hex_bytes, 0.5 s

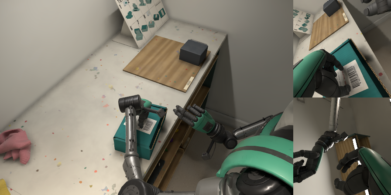R 139 732 688, -74 -13 66, -37 -74 -56, 20, tips 15 29 124, 24 64 125, 7 64 125, -10 40 66, -22 39 59. L 10 820 709, -1 100 1, -32 0 -95, 23, tips 13 -22 124, 14 -75 126, 7 -43 74, -9 -40 66, -21 -39 59. Base. Camera 906, 2 70 72, 100 -2 0

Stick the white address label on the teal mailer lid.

800800800800800800CAC8008008008008008008008008008008008008008008009718267BD800800800C8780C7EA7FE811826800800800800800800800800800800800800800
